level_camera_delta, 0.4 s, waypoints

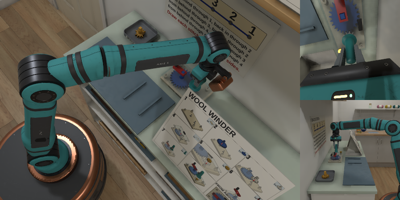R 240 892 532, -1 100 1, 74 0 68, 26. Base. Camera 1001, 4 90 44, 100 -4 0

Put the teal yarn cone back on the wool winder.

R548501451498500498490 B500500500
